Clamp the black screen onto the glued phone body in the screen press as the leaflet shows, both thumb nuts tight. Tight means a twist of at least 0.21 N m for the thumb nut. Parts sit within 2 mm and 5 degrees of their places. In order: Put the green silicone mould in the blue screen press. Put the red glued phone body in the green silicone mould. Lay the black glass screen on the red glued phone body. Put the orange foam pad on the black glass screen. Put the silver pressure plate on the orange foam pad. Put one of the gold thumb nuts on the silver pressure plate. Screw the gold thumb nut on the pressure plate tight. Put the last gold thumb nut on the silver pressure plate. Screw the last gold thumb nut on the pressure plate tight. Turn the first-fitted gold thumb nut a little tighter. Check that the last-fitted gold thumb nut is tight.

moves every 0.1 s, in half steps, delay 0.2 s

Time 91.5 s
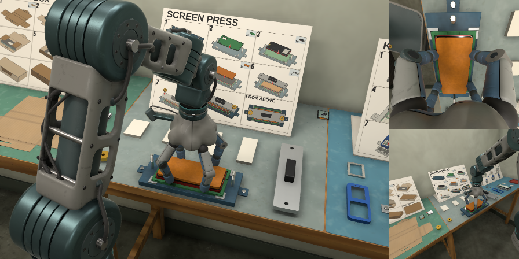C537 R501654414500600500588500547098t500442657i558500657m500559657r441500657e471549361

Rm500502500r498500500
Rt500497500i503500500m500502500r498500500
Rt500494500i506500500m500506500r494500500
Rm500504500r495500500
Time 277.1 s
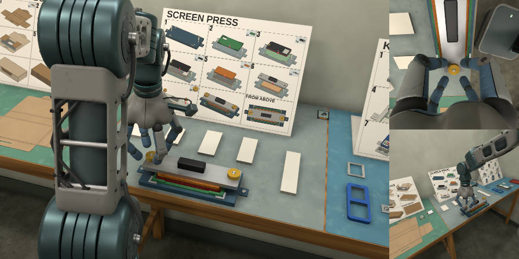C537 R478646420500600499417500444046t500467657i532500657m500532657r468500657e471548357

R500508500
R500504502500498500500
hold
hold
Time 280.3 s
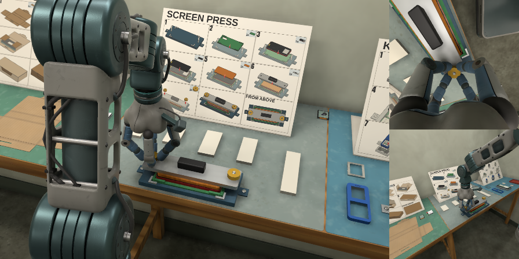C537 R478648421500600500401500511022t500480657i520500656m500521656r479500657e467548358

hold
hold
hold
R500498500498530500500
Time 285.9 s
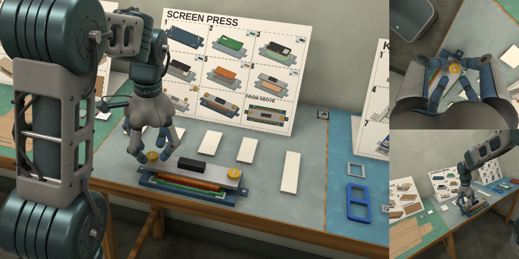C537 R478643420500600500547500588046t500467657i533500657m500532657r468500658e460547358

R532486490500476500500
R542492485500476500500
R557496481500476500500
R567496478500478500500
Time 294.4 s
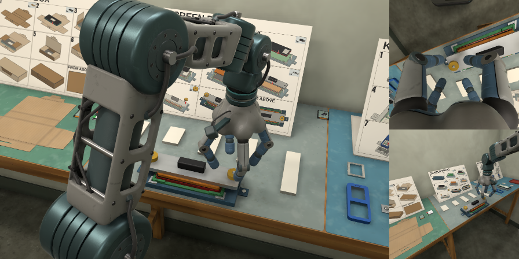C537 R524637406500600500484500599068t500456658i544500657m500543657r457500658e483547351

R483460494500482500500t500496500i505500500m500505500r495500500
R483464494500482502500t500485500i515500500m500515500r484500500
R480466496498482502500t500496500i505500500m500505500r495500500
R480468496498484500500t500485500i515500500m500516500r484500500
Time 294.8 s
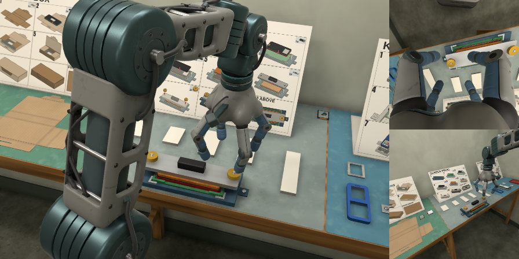C537 R520628405500600501470500595092t500444658i555500657m500555657r445500658e479546347

R476470495500484500500t500495500i506500500m500506500r494500500
R472470495500484500500t500485500i516500500m500517500r484500500
R476474495500486500500t500477500i524500500m500524500r477500500
R484486498500492500500i523500500m500523500r477500500
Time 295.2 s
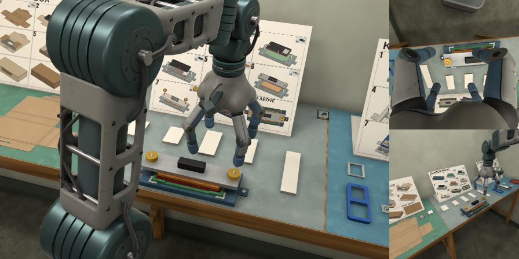C537 R515621404500600500457500590119t500430658i569500658m500569658r431500658e476545343

R494496499i517500499m500517499r483500499
Rt500494499
hold
hold
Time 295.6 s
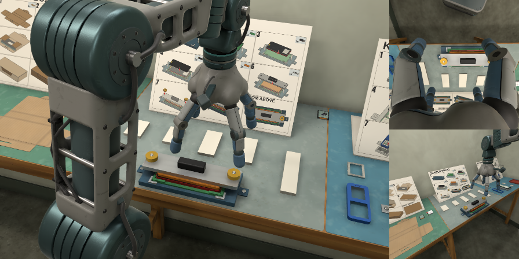C537 R513619403501600500453500588160t500409658i592500658m500592658r408500658e475544342

hold
hold
R502500500
hold
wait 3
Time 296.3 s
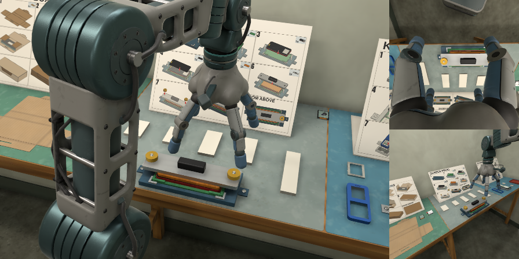C537 R513619403500600500454500589160t500406657i594500657m500594657r406500657e475544342

hold
hold
hold
hold
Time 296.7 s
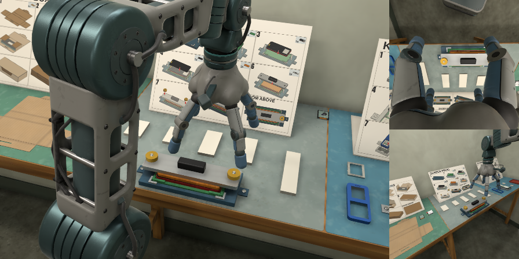C537 R513619403500600500454500589160t500406657i594500657m500594657r406500657e475544342

hold
hold
hold
hold
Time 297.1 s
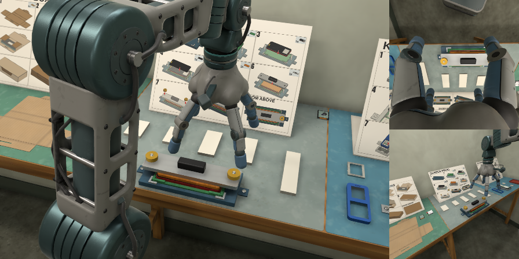C537 R513619403500600500454500589160t500406657i594500657m500594657r406500657e475544342

done
